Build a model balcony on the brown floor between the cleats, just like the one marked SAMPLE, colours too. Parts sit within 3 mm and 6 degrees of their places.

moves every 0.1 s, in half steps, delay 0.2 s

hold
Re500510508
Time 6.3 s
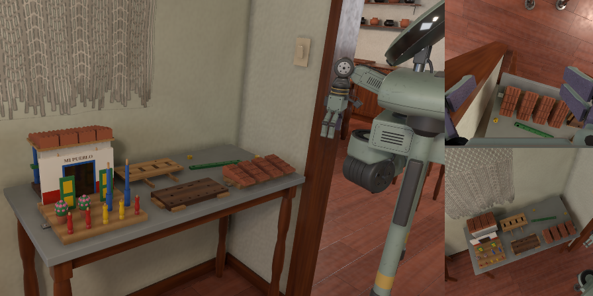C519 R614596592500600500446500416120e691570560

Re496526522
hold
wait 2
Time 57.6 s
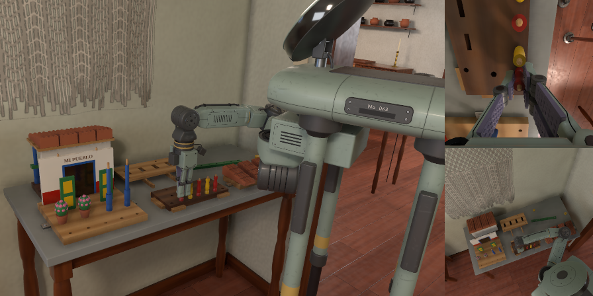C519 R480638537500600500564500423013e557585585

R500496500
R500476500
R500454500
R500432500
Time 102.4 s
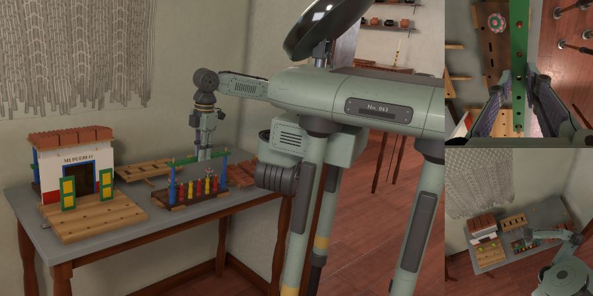C519 R494610548500600500564500423021e579568575

R500560500e504524507
R500552500e505520506
R502542501e503514503
R500528500
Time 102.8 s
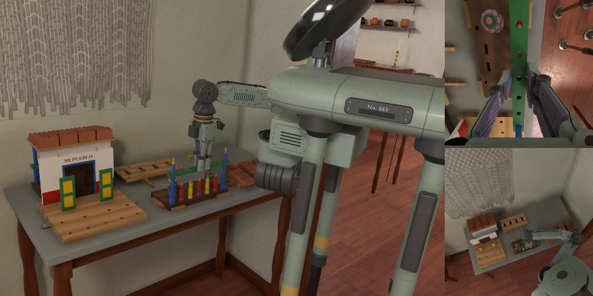C519 R494620548500600500564500423021e579573577

R500520500
R500516500
R500514500
R500508500
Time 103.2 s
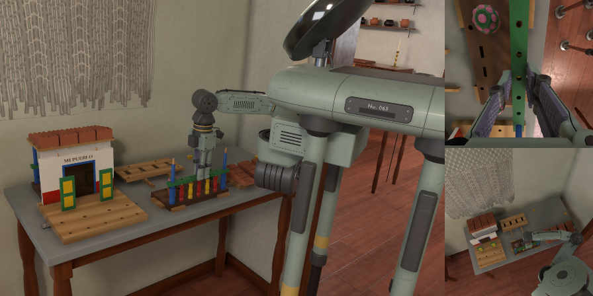C519 R494627548500600500564500423021e579575578

hold
hold
R500500500500500500510
R500500500500500500509
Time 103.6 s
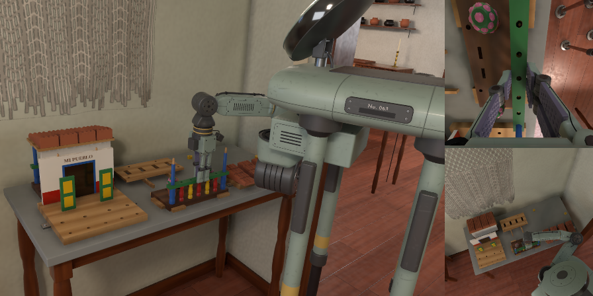C519 R494629548500600500564500423021e579576578

hold
hold
hold
hold
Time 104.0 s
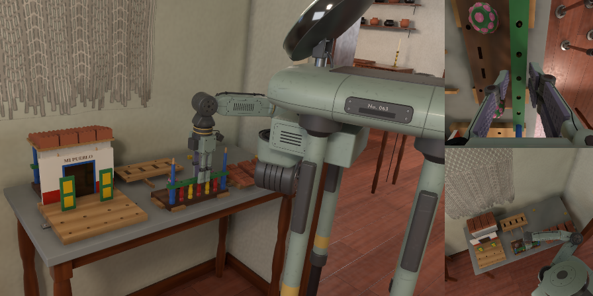C519 R494629548500600500564500423031e579576578

R500488500
R498464499
R482446499500500500495
R456442495e449458501
R430452491e421456505
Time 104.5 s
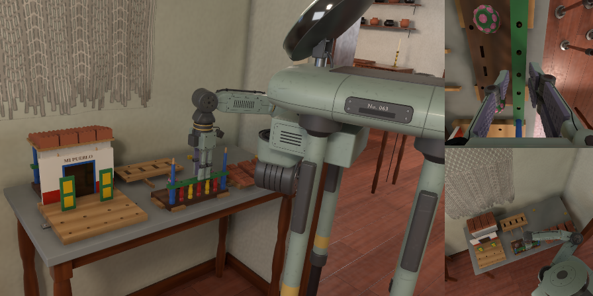C519 R494624548499600500564500423031e579575578

R410460487e405456505
R394466483
R391472482
R389476479e375504504
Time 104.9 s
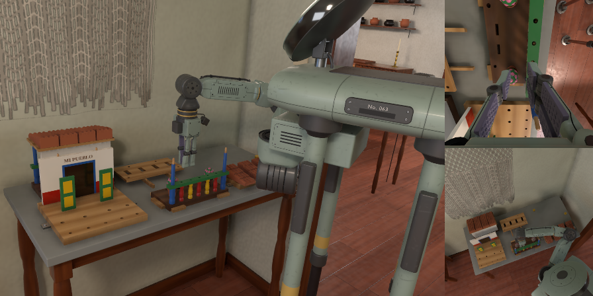C519 R479614546500600500564500423026e565567579

R392478476e380508497
R394480472
R393480468
R396484462
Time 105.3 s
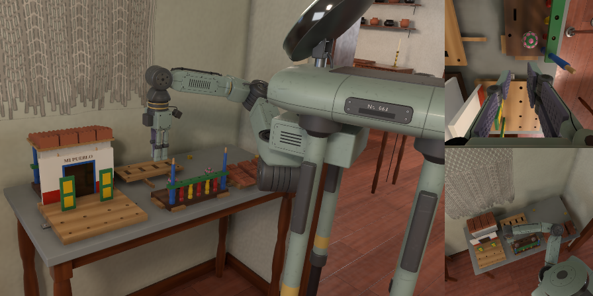C519 R456609541500600499564499423026e540565579

R397490461e398488459
R399500461e404494457
R408516466e414506459
R426528474e434516470
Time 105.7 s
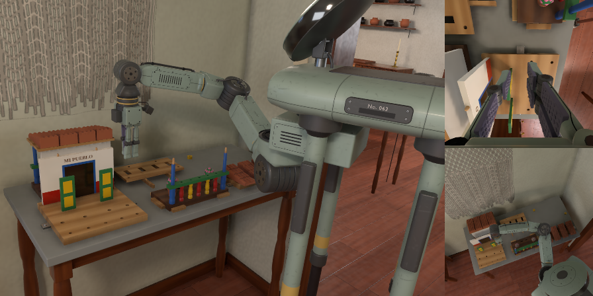C519 R435606533501600500564499423026e517562571

R454534486e461516484
R478528496
hold
hold
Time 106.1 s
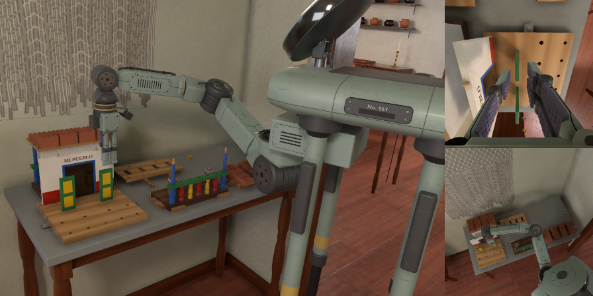C519 R422611528500600500564499423026e503564565

hold
R499510502
R499524502
R500544500501500498500
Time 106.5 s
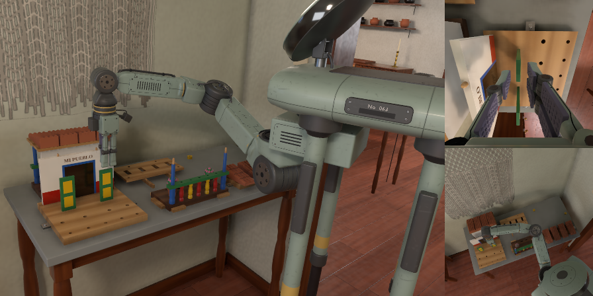C519 R421612528500600500564500423026e503565565

R500556500
R500558500e501524511
R502548501e502518509
R500528500e503508505
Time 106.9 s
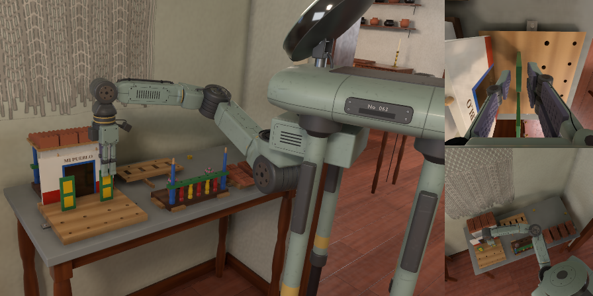C519 R421620528500600500564500423026e502569566

R500510500
hold
R500498500500500500474
hold
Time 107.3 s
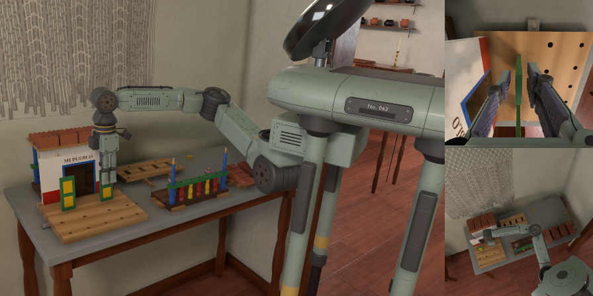C519 R421627528500600500564500423026e502571567

R500500500
hold
hold
hold
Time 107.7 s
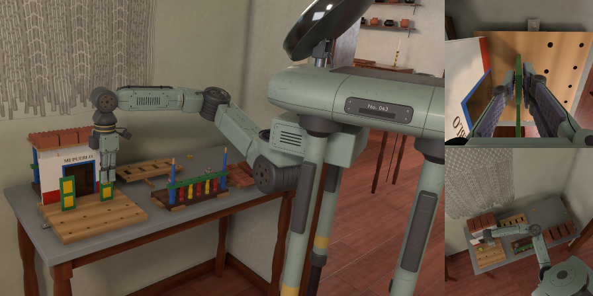C519 R421626528500600500564500423012e503571567

hold
hold
hold
hold
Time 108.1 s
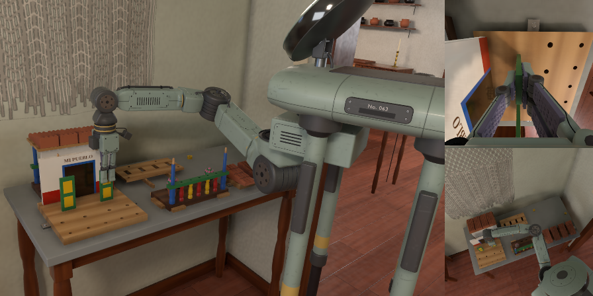C519 R421626528500600500564500423007e503571567

R500482500
R503462503
R521448513
R542450525
R568458539e571476528
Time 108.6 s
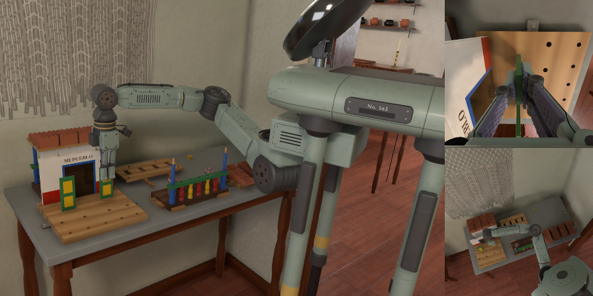C519 R422623529500600500564500423007e503570567

R585468551e590478533
R594474556e600486536
R598480557e602496535
R600484557e604500529
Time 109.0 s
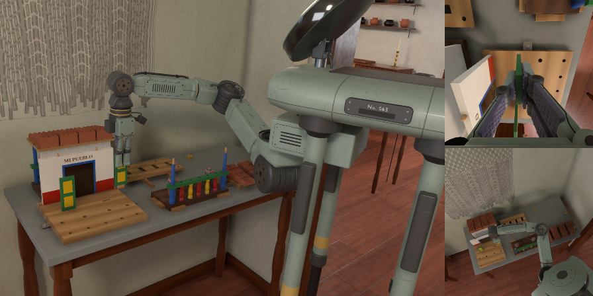C519 R434614536500600500564501423007e516565572

R599486559e604506523
R597490559e606510517
R597494559e605512511
R599500559e606518507
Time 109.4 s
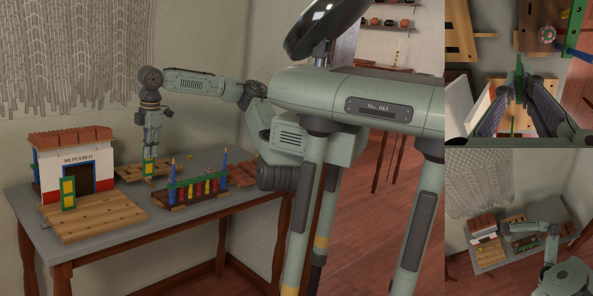C519 R454610548499600500564501423007e538565579

R598504557e604524502
R590516554e597530498
R578524546e581530495
R553530533
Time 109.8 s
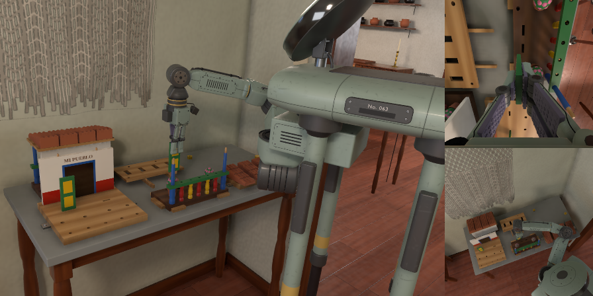C519 R474610560499600500564501423007e560569580

R528530517
R510520507
R502508501
hold
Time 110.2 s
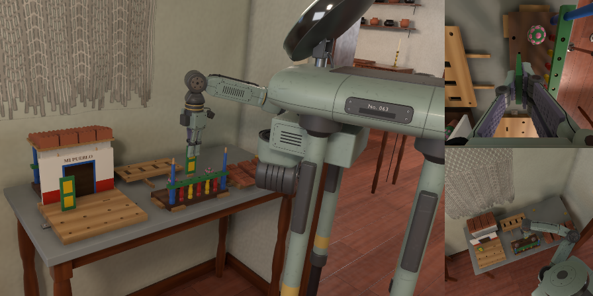C519 R486615567500600500564500423007e573575580

hold
R500514500
R502528501
R502532501
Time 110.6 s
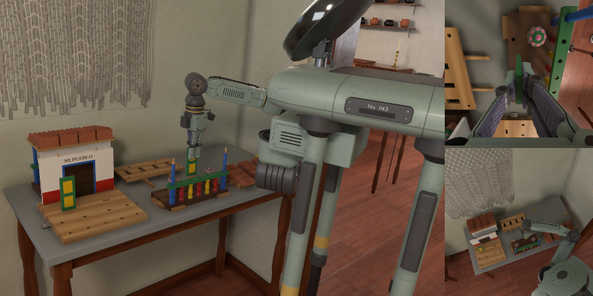C519 R486616567500600500564500423007e573575580

R500526500
R500520500
R500514500
R500516500e504502499
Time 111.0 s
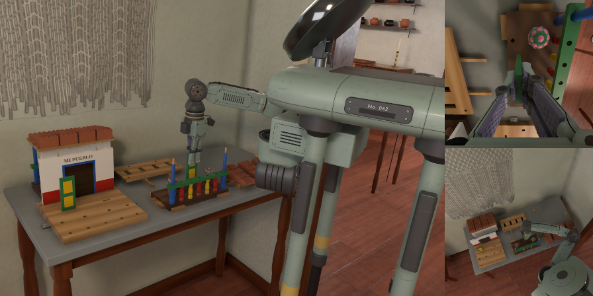C519 R486622567500600500564500423007e574579581

R500520500
R500516500
hold
hold
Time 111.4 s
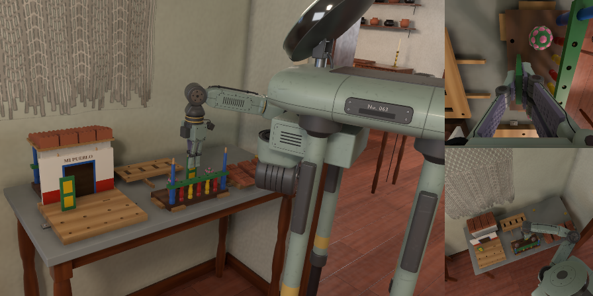C519 R486626567500600500564500423007e574580581

R500502500500500500510
R500502500500500500509
hold
hold
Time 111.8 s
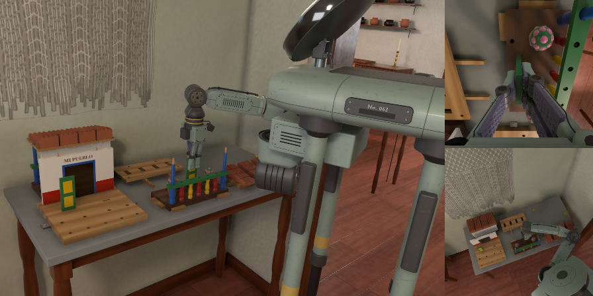C519 R486626567500600500564500423007e574580581

R500486500
R500462500
R498440499
R495424496e488458492
